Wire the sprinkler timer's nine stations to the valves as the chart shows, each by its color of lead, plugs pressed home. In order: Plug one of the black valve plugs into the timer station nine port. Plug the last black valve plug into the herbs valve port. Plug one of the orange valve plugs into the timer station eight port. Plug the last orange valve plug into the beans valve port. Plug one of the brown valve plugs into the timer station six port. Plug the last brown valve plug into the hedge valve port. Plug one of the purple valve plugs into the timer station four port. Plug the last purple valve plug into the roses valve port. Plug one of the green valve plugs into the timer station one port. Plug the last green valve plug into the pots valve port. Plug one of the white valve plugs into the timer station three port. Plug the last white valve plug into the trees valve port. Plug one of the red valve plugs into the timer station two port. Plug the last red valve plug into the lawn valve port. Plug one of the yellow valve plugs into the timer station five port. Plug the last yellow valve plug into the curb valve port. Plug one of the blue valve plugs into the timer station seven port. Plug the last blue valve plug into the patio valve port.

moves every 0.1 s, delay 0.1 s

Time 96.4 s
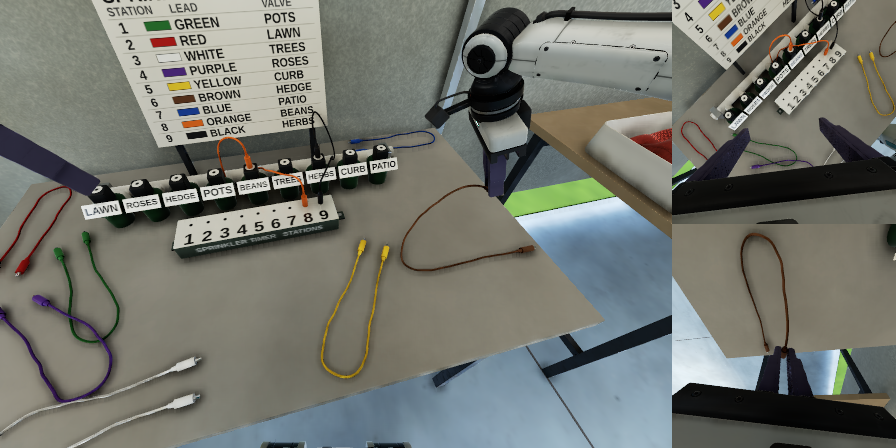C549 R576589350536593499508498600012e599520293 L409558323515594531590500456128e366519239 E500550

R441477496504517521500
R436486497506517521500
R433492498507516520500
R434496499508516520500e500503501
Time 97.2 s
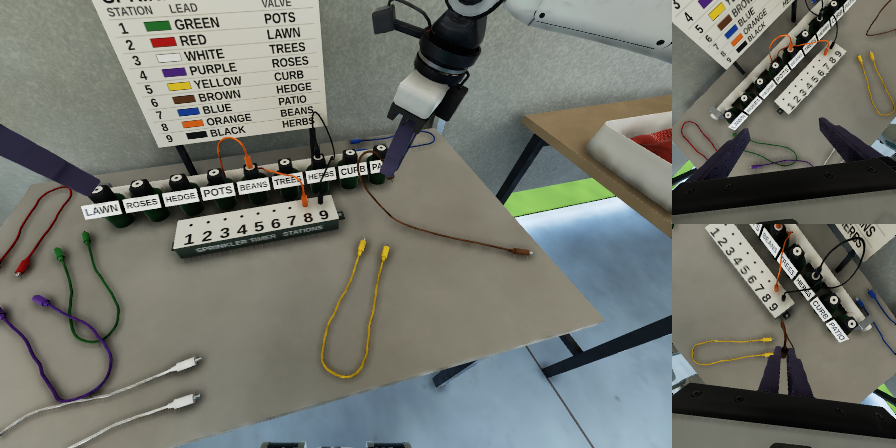C549 R524577348482597513554498584012e596518294 L409558323515594531590500456128e366519239 E500550

R435501500514515516500e484502508
R437503501515515514500e474501511
R440506502515514513500e467505513
R446512502514512511500e464510513
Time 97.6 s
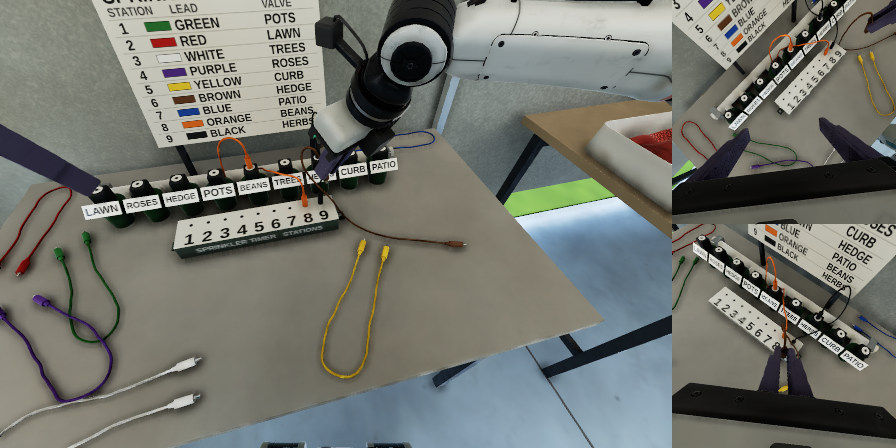C549 R492578348465584542575498566012e588519298 L409558323515594531590500456128e366519240 E500550

R455520503512510509500
R468529504508507507500
R480537505505503504500
R490542506503501501500e485528504
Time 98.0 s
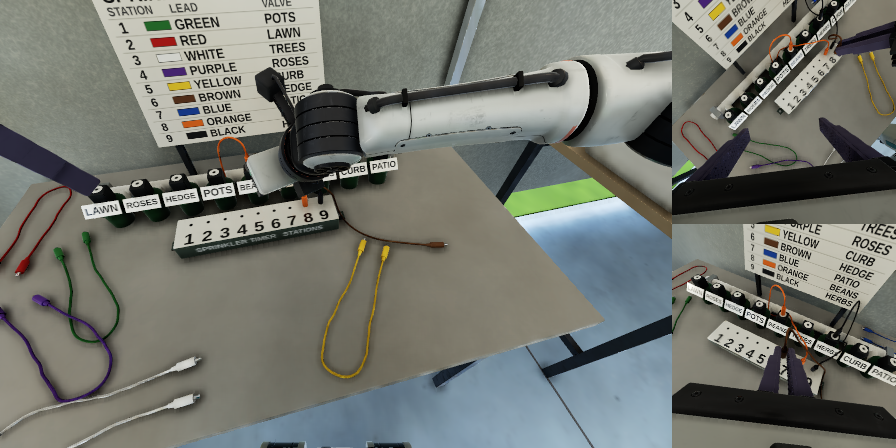C549 R473586349463571560585500553012e572526303 L409558323515594531590500456128e366519240 E500550

R494542506e489524502 Le500502502
R494533508e490519501
R493522511
R493511512
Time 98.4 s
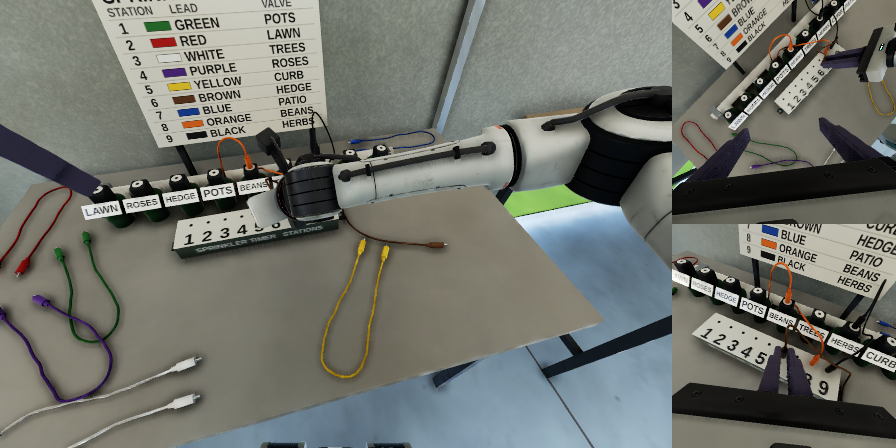C549 R469602351463569562585499552012e567537304 L409558323515594531590500456128e365520240 E500550

R494504511
R496501509
R497500505
R498500502
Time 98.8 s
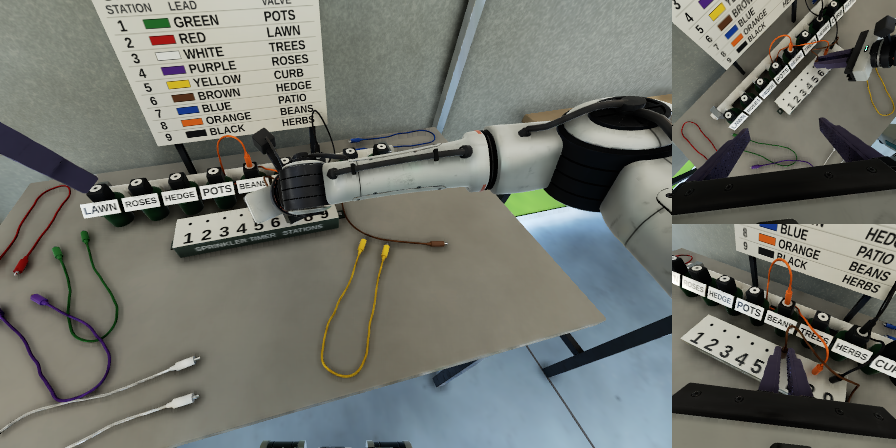C549 R466605357463569562585499552012e563538304 L409557323515594531590500456128e366519240 E500550

hold
hold
hold
R501503499
R501506499
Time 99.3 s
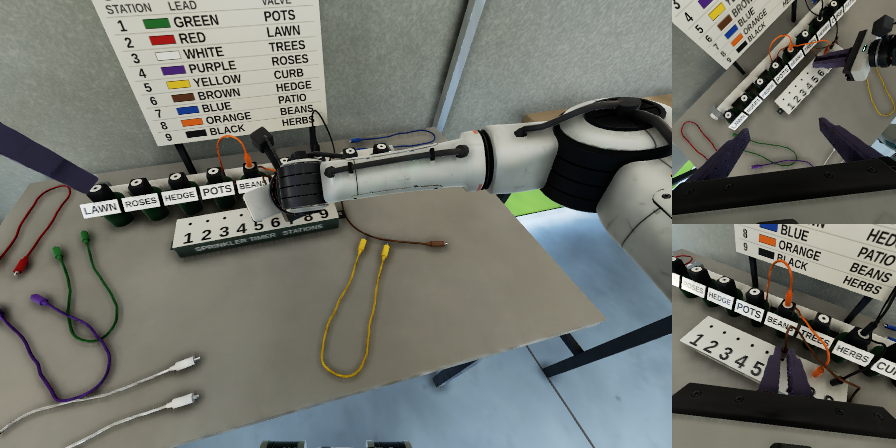C549 R466605357463569562585499552012e563538304 L409557323515594531590500456128e366519240 E500550

R500508500
R500508501
R500509501
R500511500
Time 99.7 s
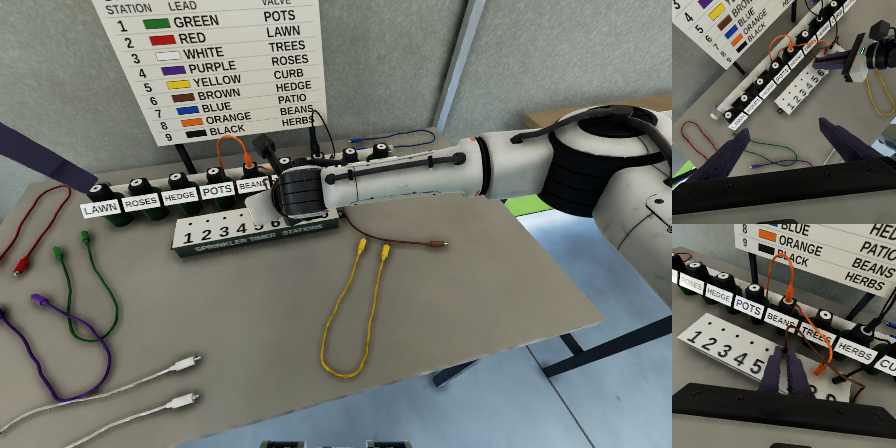C549 R466607357463569562585499552012e562540304 L409557323515594531590500456128e366519240 E500550

R500512500
R500513500
hold
hold
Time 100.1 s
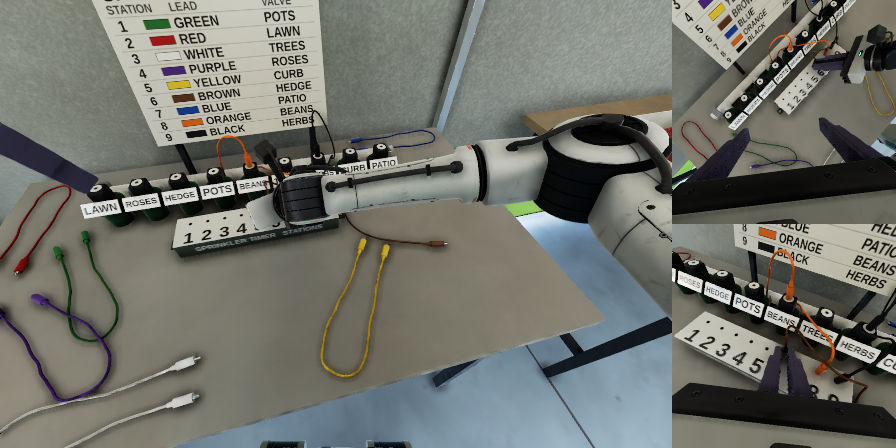C549 R465609357462568563585499552012e562542304 L409557323515594531590500456128e365519240 E500550

R500506500
R500504500
R500501500
R500498499
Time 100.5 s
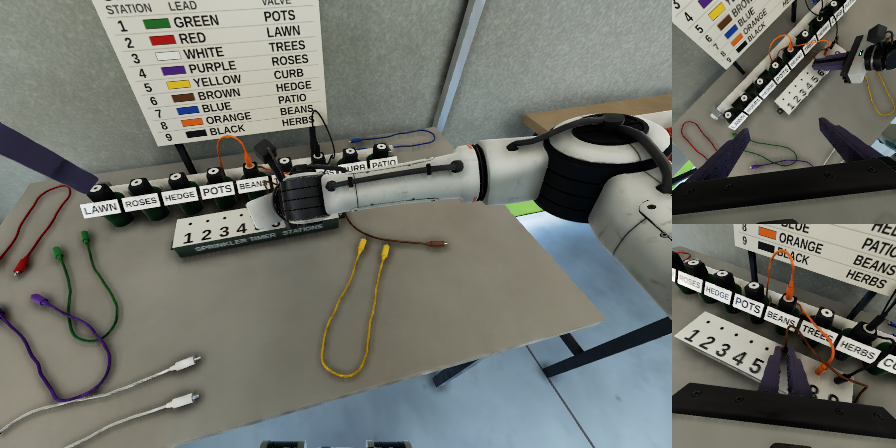C549 R466609357462568563585499552012e563542304 L409557323515594531590500456128e366519240 E500550

hold
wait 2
R500498499500500500515
R500498499500500500511
hold
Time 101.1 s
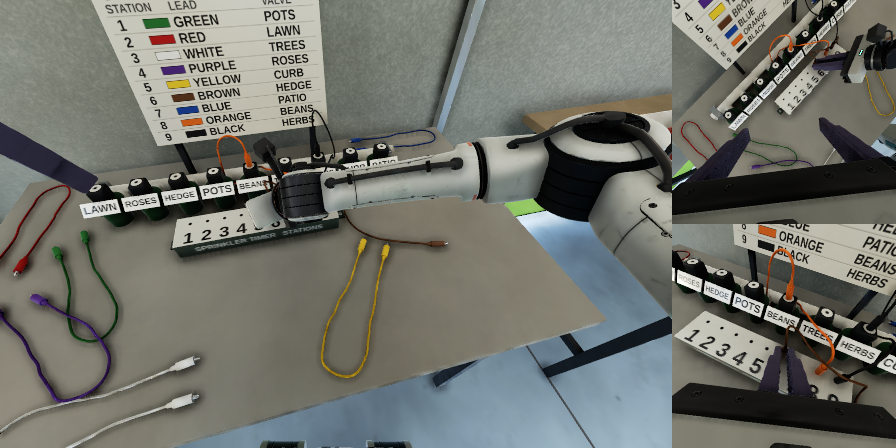C549 R466609357463569562585499552012e562541304 L409557323515594531590500456128e366519240 E500550

hold
hold
hold
hold
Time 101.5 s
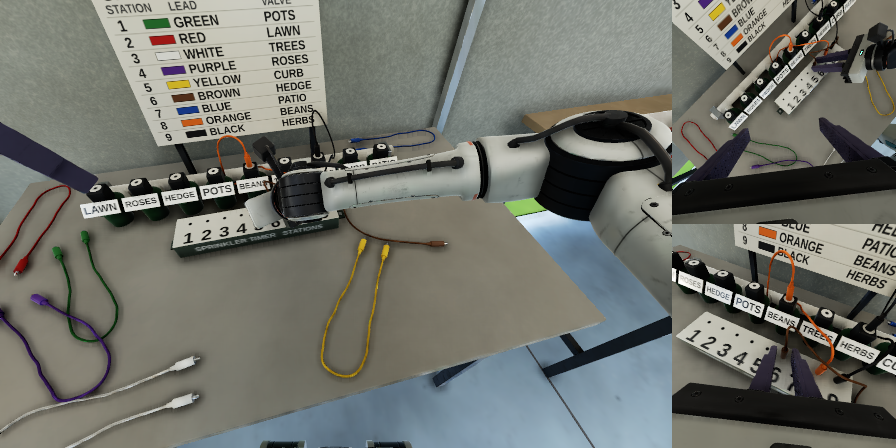C549 R466608357463569562585499552027e562541304 L409557323515594531590500456128e366519240 E500550

R500500500500500500506
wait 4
R501499499
R502496497
R504489494
